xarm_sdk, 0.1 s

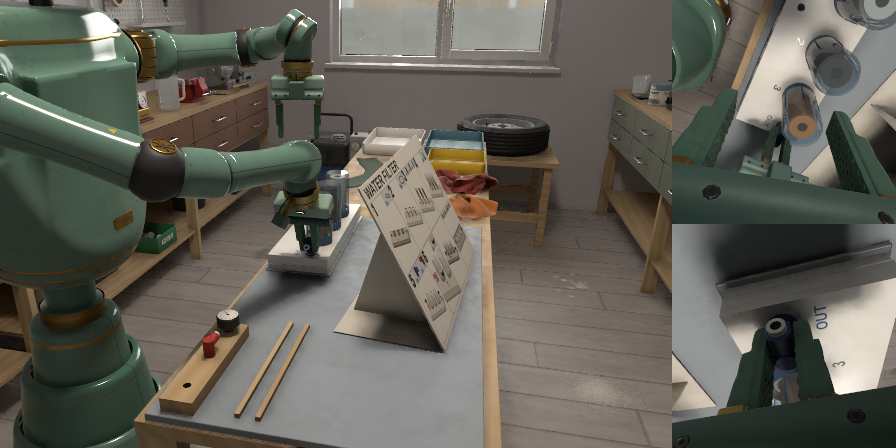R 464 166 76, 0 34 -94, -100 -1 0, 16. L 401 312 280, 0 0 -100, 98 22 0, 67. Base. Camera 773 -875 539, -22 91 -36, 97 23 0
right.set_servo_cartesian([463.7, 166.1, 76.4, 179.9, 20.1, -89.5])
right.set_gripper_position(124)
left.set_servo_cartesian([401.5, 312.1, 280.3, -180.0, 0.0, 102.8])
left.set_gripper_position(521)
base.move(0.0, 0.0, 0.0)

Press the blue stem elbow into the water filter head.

right.set_servo_cartesian([464.1, 166.3, 70.9, 179.9, 20.0, -89.5])
right.set_gripper_position(66)
left.set_servo_cartesian([401.4, 311.8, 280.5, -180.0, 0.0, 102.8])
base.move(0.0, -0.2, 0.0)
